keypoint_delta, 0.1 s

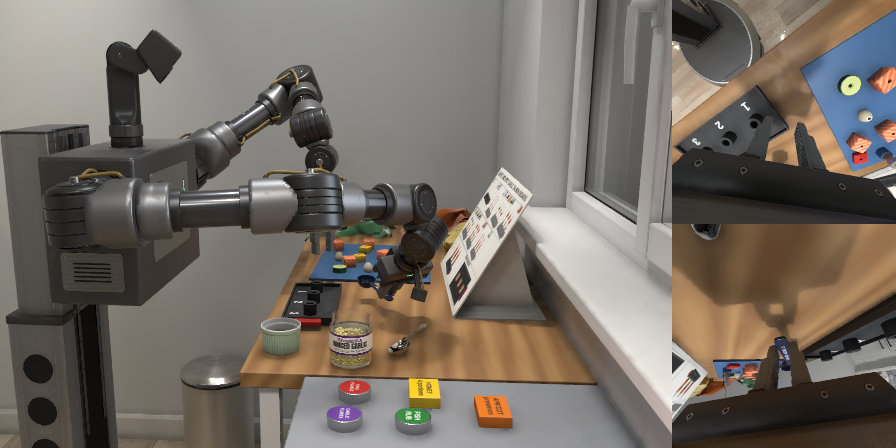R 107 465 1464, -30 72 63, -88 4 -47, 15. L -33 410 1631, 0 100 0, 78 0 62, 32. Base. Camera 511, 0 21 98, 100 0 0

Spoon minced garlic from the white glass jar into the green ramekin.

R505524504487502492513499507 L500500499 B500500500
